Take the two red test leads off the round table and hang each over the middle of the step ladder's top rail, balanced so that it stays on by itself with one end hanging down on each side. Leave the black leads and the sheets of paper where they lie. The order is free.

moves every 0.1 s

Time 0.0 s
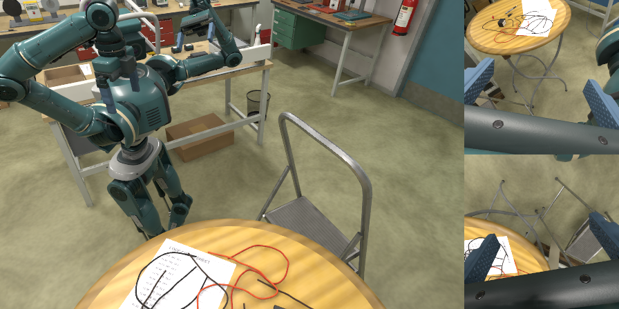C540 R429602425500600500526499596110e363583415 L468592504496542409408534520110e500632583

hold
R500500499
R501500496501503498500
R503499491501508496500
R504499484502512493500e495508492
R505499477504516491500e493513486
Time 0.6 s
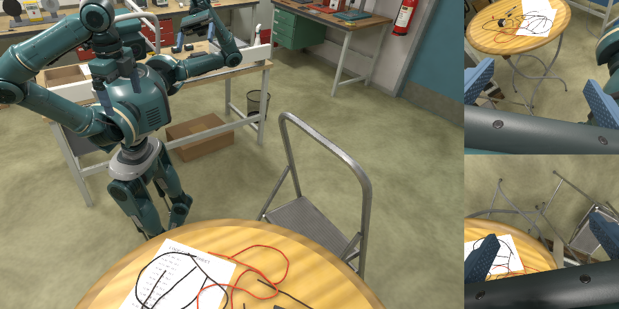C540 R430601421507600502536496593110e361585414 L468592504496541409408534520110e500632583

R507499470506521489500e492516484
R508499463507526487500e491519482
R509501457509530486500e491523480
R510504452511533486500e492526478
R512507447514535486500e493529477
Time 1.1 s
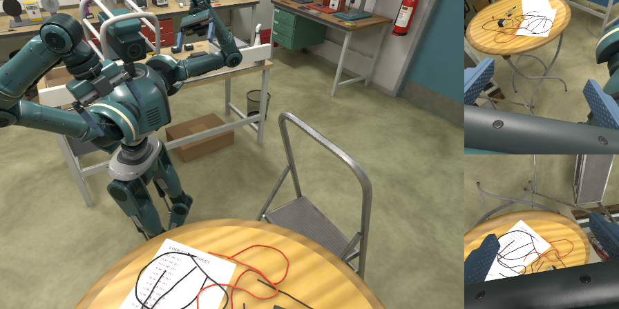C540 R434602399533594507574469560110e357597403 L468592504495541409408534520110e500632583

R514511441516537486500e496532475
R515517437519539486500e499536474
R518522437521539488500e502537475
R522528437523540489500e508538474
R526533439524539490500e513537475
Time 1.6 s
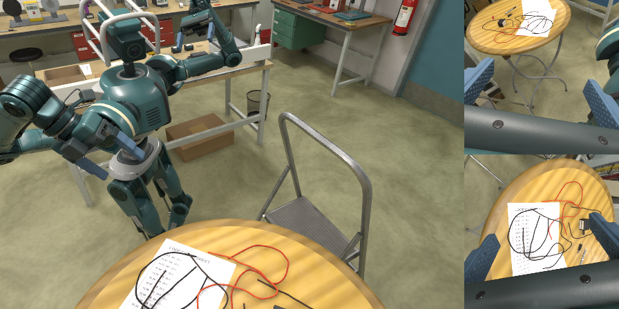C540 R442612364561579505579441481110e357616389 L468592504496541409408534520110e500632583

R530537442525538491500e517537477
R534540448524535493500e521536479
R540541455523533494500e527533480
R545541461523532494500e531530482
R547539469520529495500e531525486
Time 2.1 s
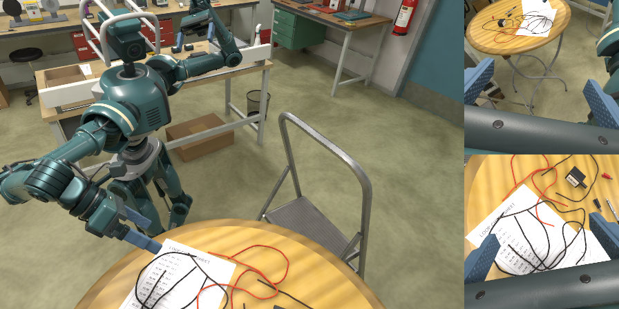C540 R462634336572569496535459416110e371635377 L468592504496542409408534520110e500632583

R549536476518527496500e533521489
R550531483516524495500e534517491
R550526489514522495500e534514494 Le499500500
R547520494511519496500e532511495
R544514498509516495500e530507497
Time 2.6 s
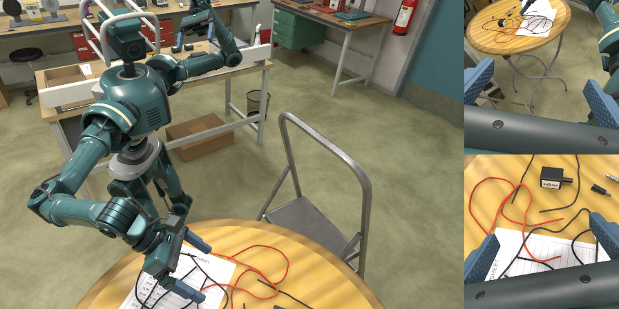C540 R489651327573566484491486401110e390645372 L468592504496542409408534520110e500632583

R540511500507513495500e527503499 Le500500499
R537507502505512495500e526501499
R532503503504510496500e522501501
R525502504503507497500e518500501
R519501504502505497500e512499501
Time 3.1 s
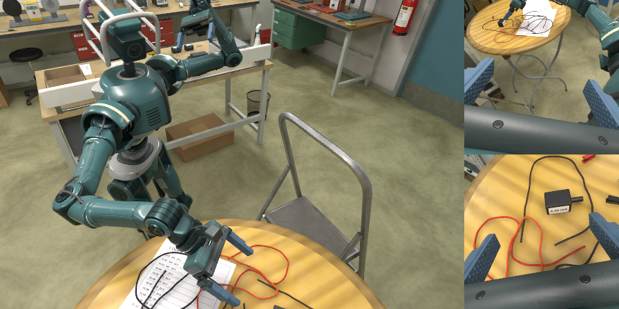C540 R508655328574563476470498405110e403646372 L468592504496542409408534520110e500632583

R513500503501503497500
R507499501
R502500500500501500500
hold
hold
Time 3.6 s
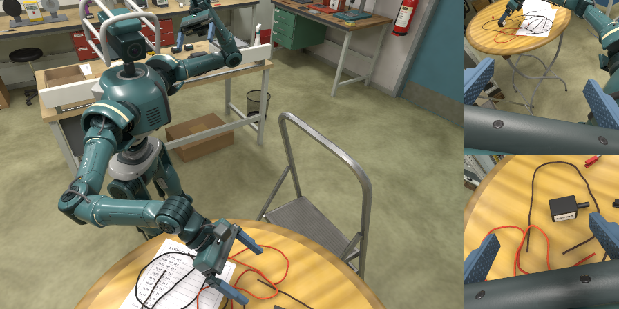C540 R511655329574561473467500406110e406646372 L468592504496542409408534520110e500632583

hold
R501503500500500500460
R503506500500500500460
R505508500500500500460
R505510499500500500460
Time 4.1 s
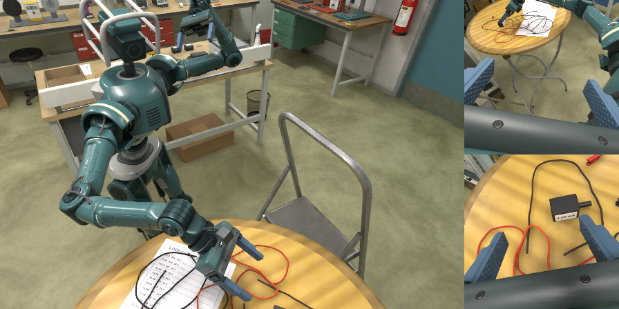C540 R513658328574561473467500406083e406646372 L468592504496542409408534520110e500632583

R505511498500500500460
R505511499500500500460
R506511499500500500460
R506511499500500500465
R506511499
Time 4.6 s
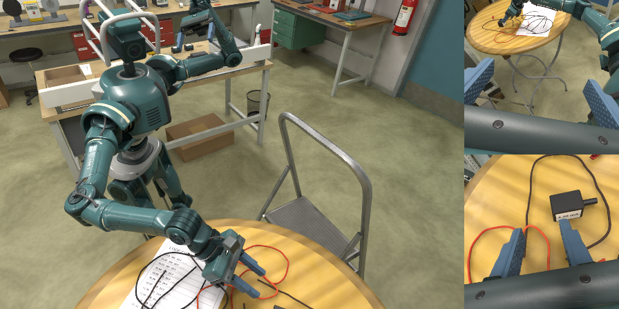C540 R516664328574561474467500406038e409648373 L468592504496542409408534520110e500632583

R505511499
R504513499
R502515500
R501514500
R500512500
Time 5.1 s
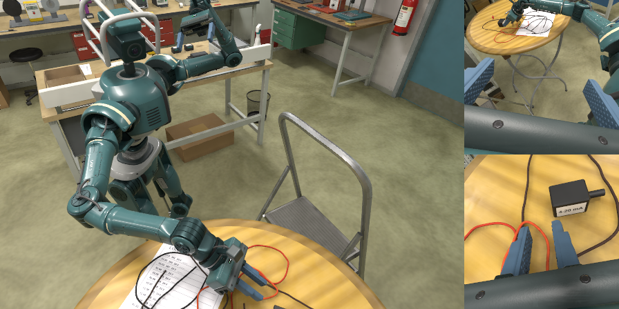C540 R517671327574561473466500406026e409650373 L468592504496542409408534520110e500632583

R500507500
hold
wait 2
R499500499
R498502499
R496504499
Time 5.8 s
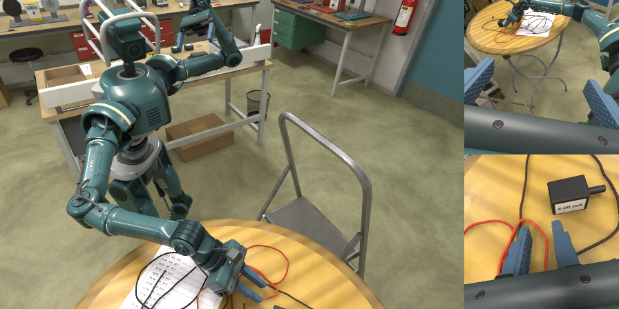C540 R517673327574561473466500406026e409651373 L468592504496542409408534520110e500632583

R497505500
R499505500
R500505500
R500505500
R500506500
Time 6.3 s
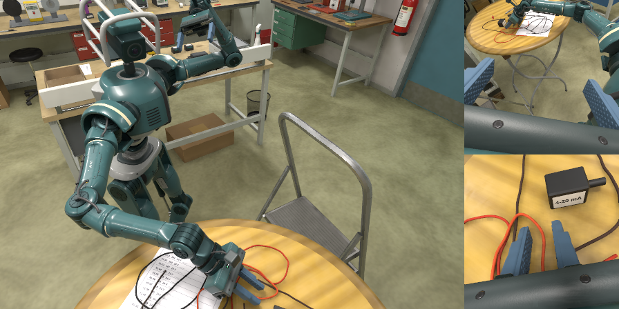C540 R516676327574561473466500406026e408651373 L468592504496542409408534520110e500632583

R500506500
R500505500
R500505500
R500505500
R500500500
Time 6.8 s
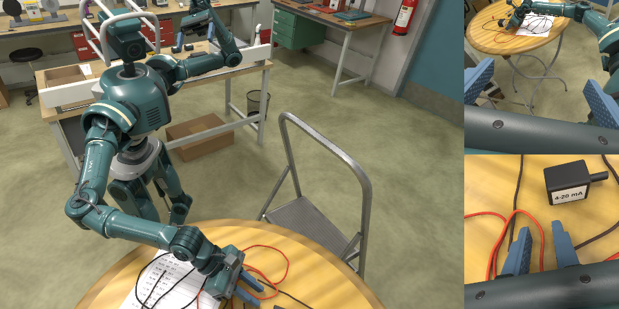C540 R516678327575561473466500406026e407652373 L468592504496541409408534520110e500632583

hold
hold
hold
hold
hold
R500500500500500500474
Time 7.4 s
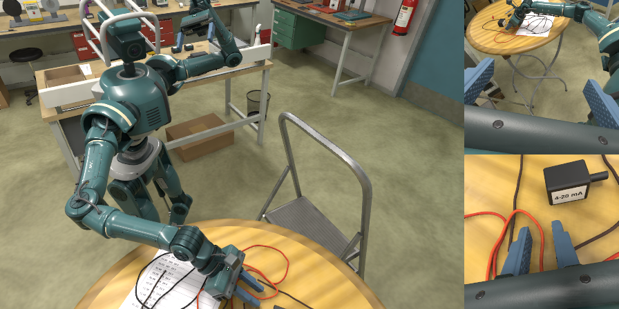C540 R516678327574561473466500406026e408652373 L468592504496542409408534520110e500632583

hold
hold
hold
hold
hold
R504498504
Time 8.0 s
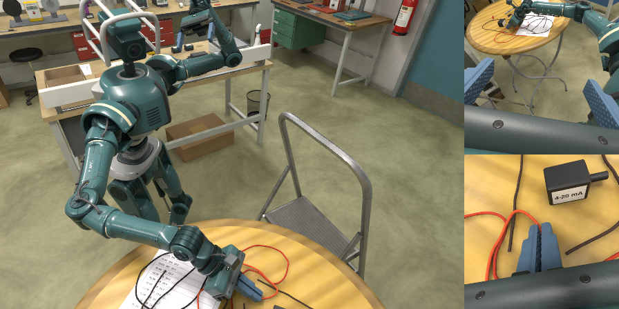C540 R516678327574561473466500406003e407652373 L468592504496542409408534520110e500632583

R509496508
R515494512500499500500
R518492515
R520493518
R522493520500500499500
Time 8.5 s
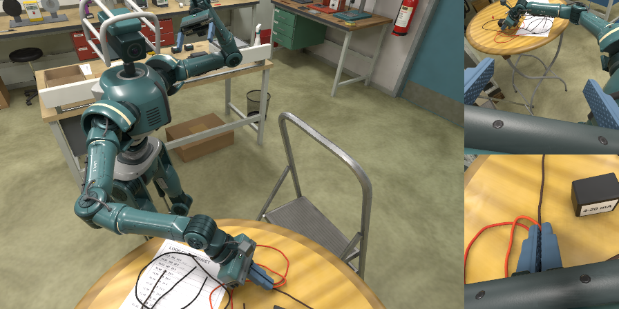C540 R524675334574561474467500405003e414652374 L468592504496542409408534520110e500632583

R522493520
R521491520
R519485519500499499500
R516478519500498498500
R512467518500497496500
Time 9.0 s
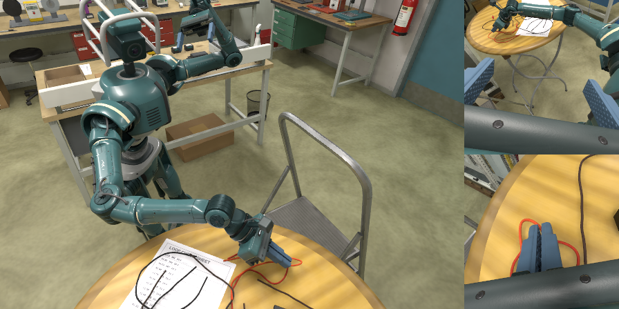C540 R536667345576560475469500405003e423651376 L468592504496542409408534520110e500632583

R509459517500497495500
R507453517500496495500
R506451517500495494500
R506450518499495494500
R507451520499495494500
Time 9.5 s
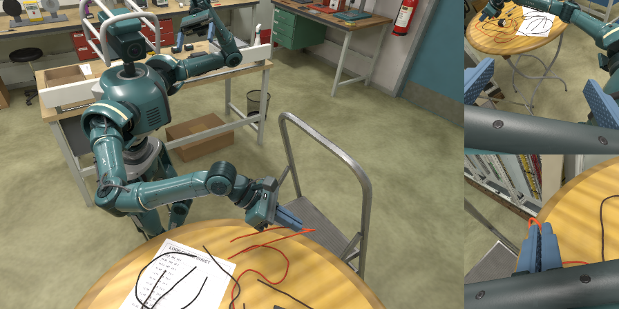C540 R540642354584551481477503403003e427644377 L468592504496542409408534520110e500632583

R509452524500494493500
R509455526500494493500
R510456529499494493500
R511456531499494493500
R511457531499494492500
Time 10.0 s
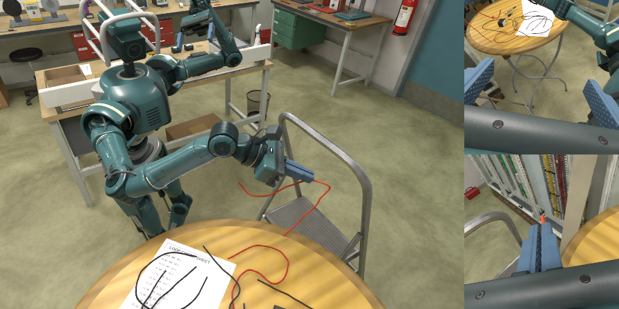C540 R546616369591540491488504401003e434637381 L468592504496542409408534520110e500632583

R511457531499494492500e513483510
R511456532500494492500
R511457532500494493500
R511459532499494493500
R511460533499494492500
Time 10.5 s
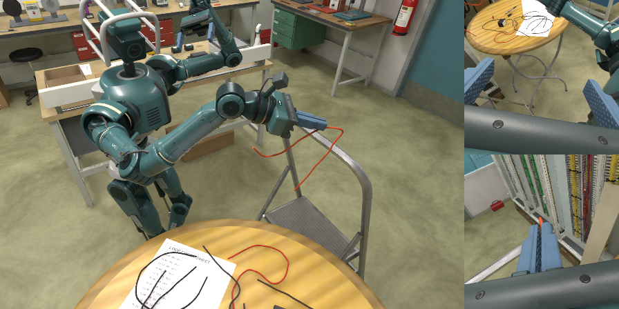C540 R553592387596526502501503400003e443627389 L468592504496542409408534520110e500632583

R511466534500495493500
R513472537500496494500
R515482541500496495500
R516491543499496496500
R516496544499497496500
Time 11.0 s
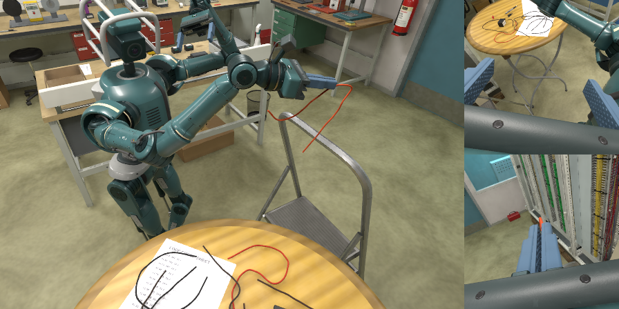C540 R561580408598516510510502400003e451621398 L468592504496542409408534520110e500632583

R516499545500497496500
R516500547500497496500
R516501546500497497500
R515500542500497497500
R514500538500498497500
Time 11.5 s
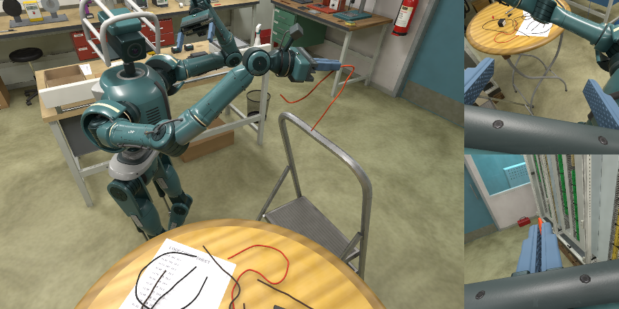C540 R570579433598509515515501401003e459621409 L468592504496542409408534520110e500632583

R511500531500499498500
R508500522500499498500
R504500511
R501500503
hold
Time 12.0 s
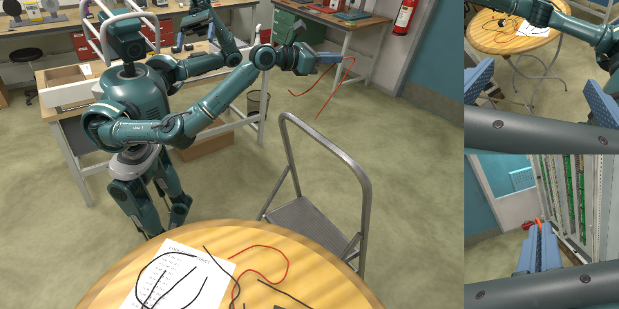C540 R574579443598507517517500401003e463620415 L468592504496542409408534520110e500632583

hold
R500500500
hold
hold
hold
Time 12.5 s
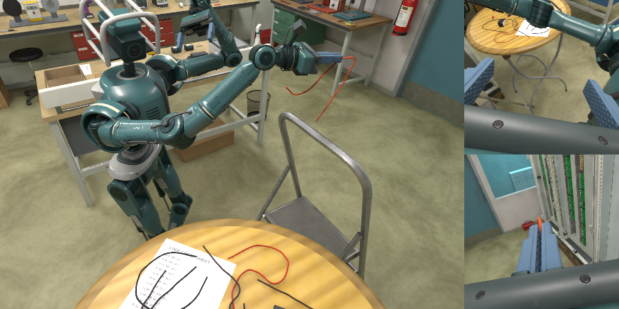C540 R574579443598507517517500401003e463620415 L468592504496542409408534520110e500632583

hold
hold
hold
R508502502
R516505504
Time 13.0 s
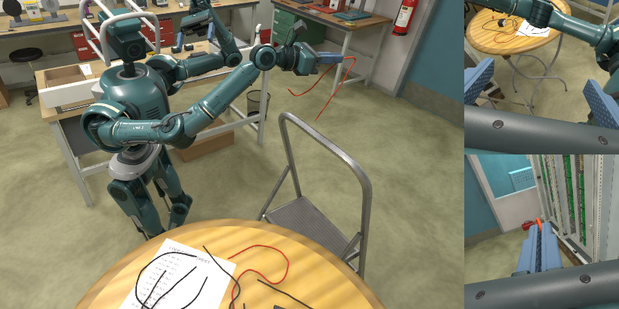C540 R575580443598507517517500401003e463620416 L468592504496542409408534520110e500632583

R520511506
R519517505
R511525502500500500500
R500532500500500501500
R489535497500500502500
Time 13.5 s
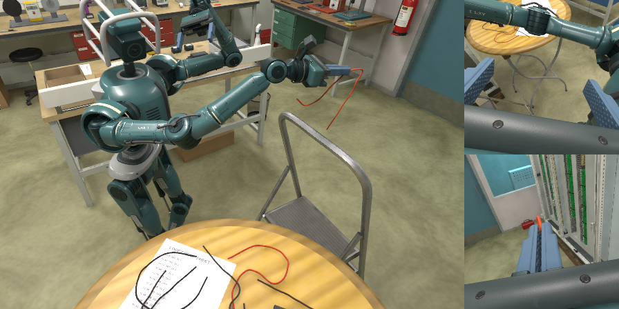C540 R582591445598507516516500401003e466625418 L468592504496542409408534520110e500632583

R482534496499499503500
R478533496499499504500
R477532496499499505500
R479532495498498507500
R482531494497497510500
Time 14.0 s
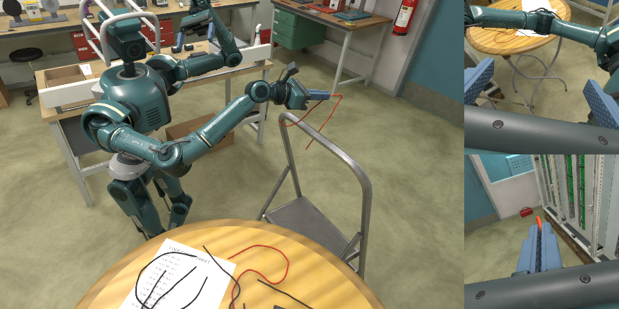C540 R571609443597516518518500402003e459637403 L468592504495542409408534520110e500632583

R486529494497496513500
R488528493496494514500
R488528493496494515500
R488528492496494515500
R488527493495494515500
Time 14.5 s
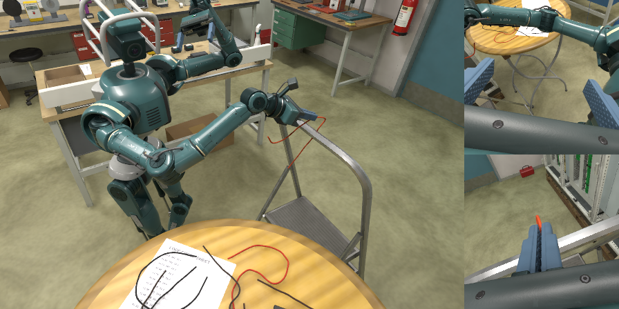C540 R563625439587542525528499404003e455638398 L468592504495542409408534520110e500632583

R488525493496495514500
R490520495497496512500
R493515496497497509500
R497508498
R499503500500499501500
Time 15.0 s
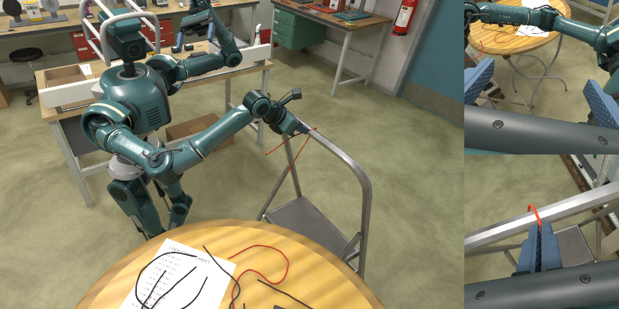C540 R559635437576558528535500406003e455637398 L468592504496542409408534520110e500632583

hold
hold
hold
hold
hold
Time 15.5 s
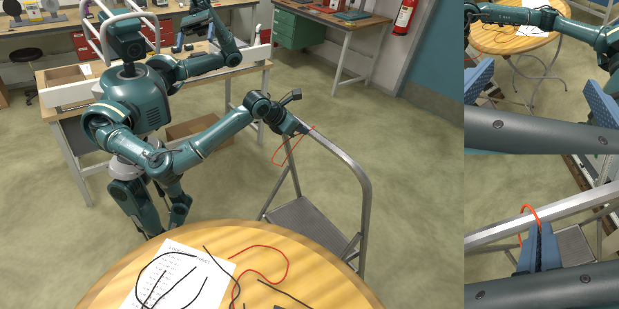C540 R559635437576558529536500407003e455637397 L468592504496542409408534520110e500632583

hold
hold
hold
hold
hold
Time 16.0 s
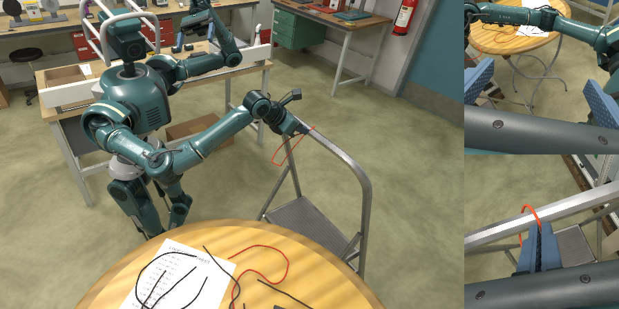C540 R559635437576558529536500407003e455637397 L468592504496542409408534520110e500632583

hold
hold
hold
hold
hold
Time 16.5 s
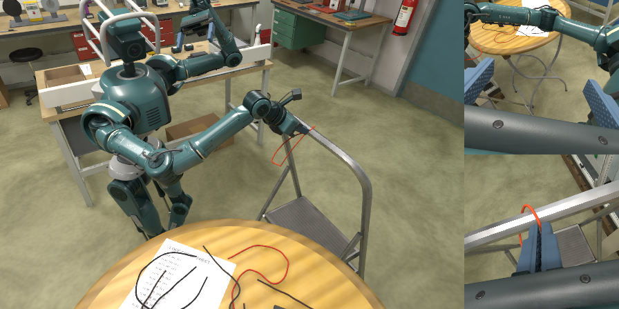C540 R559635437576558529536500407003e455637397 L468592504496542409408534520110e500632583

hold
hold
hold
hold
hold
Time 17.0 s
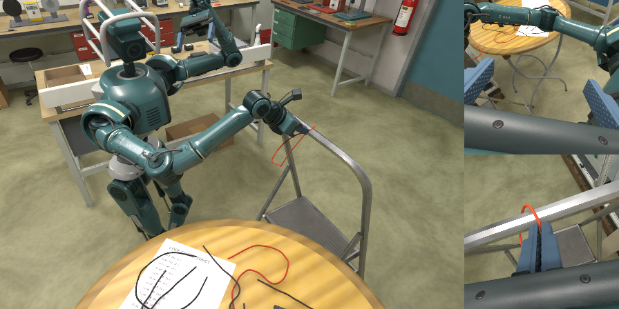C540 R559635437576558529536500407003e455637397 L468592504496542409408534520110e500632583

hold
hold
hold
R500500500500500500519
hold
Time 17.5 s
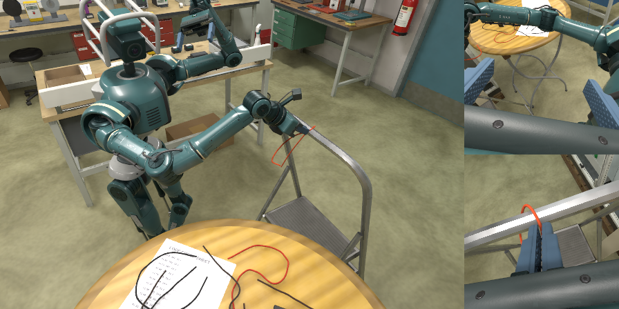C540 R559635437576558529536500407009e455637397 L468592504496542409408534520110e500632583

hold
hold
R498499499500500500504
R493495496
R488490493
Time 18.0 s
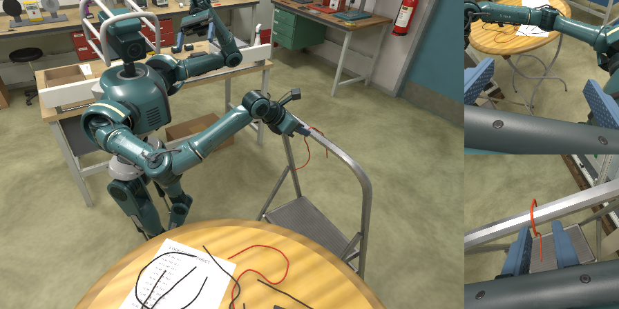C540 R557634436576558529536500407026e454637396 L468592504496542409408534520110e500632583

R482487489500501501500
R480487484500503501500
R482491480500506500500
R486497476500509500500
R491504471500513500500
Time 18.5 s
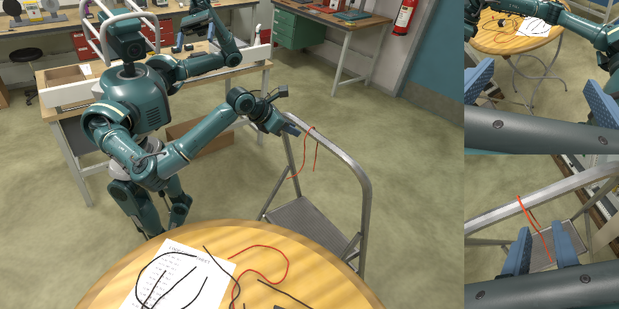C540 R548629427578559522527501404026e446636390 L468592504496542409408534520110e500632583

R495509468500515500500
R497512467500516501500e486499490
R498513467500517501500e489500492
R498513467500517500500e492502494
R497514467500518500500
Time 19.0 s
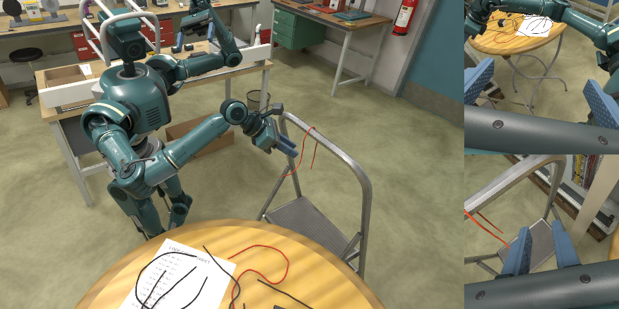C540 R545635409580559497496501400026e439637384 L468592504496541409408534520110e500632583

R497513466500518500500
R497512467500517500500
R496513466500517501500
R496513467501517501500
R496513467500517500500
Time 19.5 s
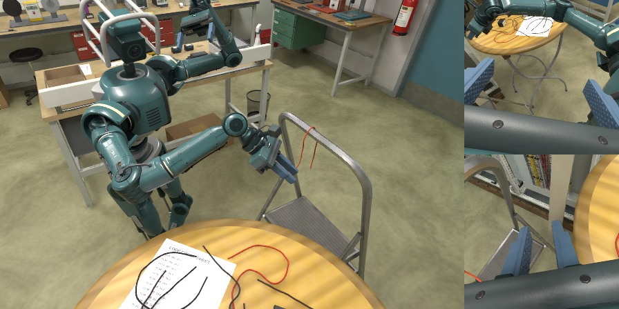C540 R543643390575560471463501407026e437638383 L468592504496542409408534520110e500632583

R496513467500517500500
R496514466500518500500
R495514467500518501500
R495514468500517501500
R495516468500516500500
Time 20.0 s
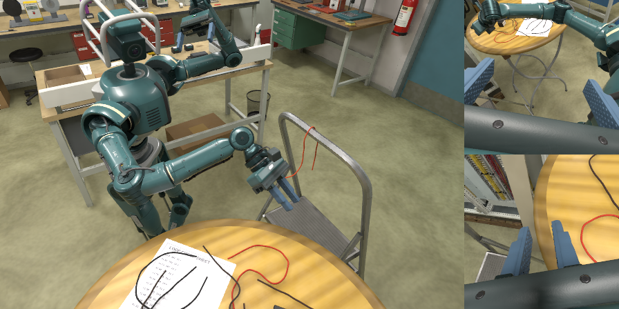C540 R540651371560561448434501424026e438640383 L468592504496542409408534520110e500632583

R495520468500515500500
R495524468500514500500
R496527471500512500500
R497530475500510500500
R498530481500507500500
